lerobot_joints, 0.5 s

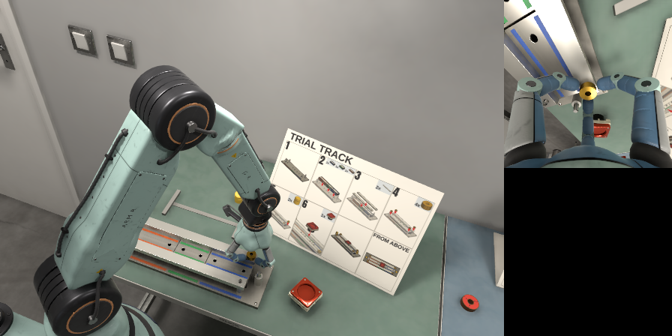R joints 34 26 125 7 25 11, 323 -218 55, 0 1 -100, 62 -79 -1, 30, tips 0 -22 132, 20 12 133, -20 11 133. Torso joints 312. Base. Camera -270 -376 1011, 67 20 -71, 34 -94 6
{"j1.pos": 33.6, "j2.pos": 26.1, "j3.pos": 125.2, "j4.pos": 7.5, "j5.pos": 24.9, "j6.pos": 11.5, "grip.pos": 21, "thumb_x.pos": 0.0, "thumb_y.pos": -22.4, "thumb_z.pos": 132.3, "index_x.pos": 20.2, "index_y.pos": 11.7, "index_z.pos": 132.9, "middle_x.pos": -19.5, "middle_y.pos": 11.4, "middle_z.pos": 132.9, "t1.pos": 312.5, "forward.pos": 0.0, "left.pos": 0.0, "turn_left.pos": 0.0}

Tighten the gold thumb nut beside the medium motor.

{"j1.pos": 33.5, "j2.pos": 26.2, "j3.pos": 125.1, "j4.pos": 7.0, "j5.pos": 25.2, "j6.pos": -23.2, "grip.pos": 20, "thumb_x.pos": 0.0, "thumb_y.pos": -22.8, "thumb_z.pos": 132.6, "index_x.pos": 20.0, "index_y.pos": 11.5, "index_z.pos": 132.8, "middle_x.pos": -19.2, "middle_y.pos": 11.3, "middle_z.pos": 132.7, "t1.pos": 312.4, "forward.pos": -0.1, "left.pos": 0.0, "turn_left.pos": 0.0}
